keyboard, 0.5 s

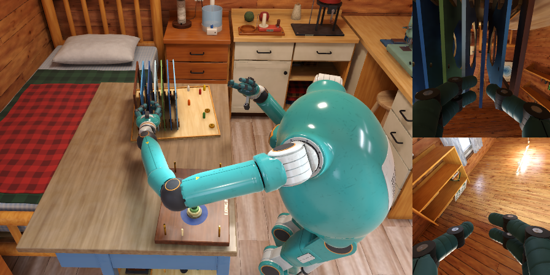R 116 641 1133, -50 -60 -63, 85 -19 -49, 20, tips 0 -19 145, 12 18 147, -12 18 147. L -228 770 1169, -11 3 99, -99 0 -11, 12, tips 0 15 146, 12 -14 146, -12 -14 147. Base. Camera 1765, 0 62 78, 100 0 0

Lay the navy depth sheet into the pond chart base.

L> a3 w20 i1
